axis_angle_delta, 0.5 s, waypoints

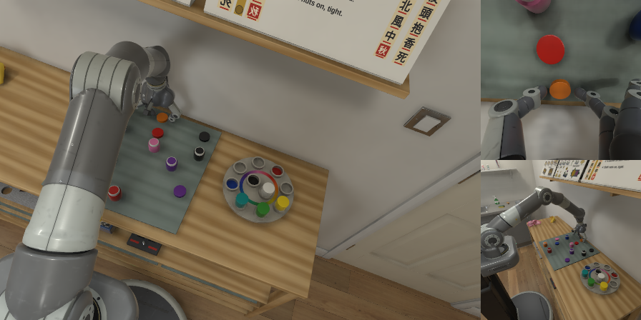R 770 154 32, 14 0 -99, 1 100 0, 52, tips 0 -39 176, 30 122 160, 0 36 178, -30 125 157. Base. Camera 85 -201 926, 57 1 -82, 29 -94 19

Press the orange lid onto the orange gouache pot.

position: 0.0 0.0 -0.1; gripper: 4.2; thumb: 0.0 0.5 0.0; index: 0.0 0.4 -0.3; middle: 0.0 -0.5 0.0; ring: 0.0 -0.1 0.0
base: 0.0 0.0 0.0
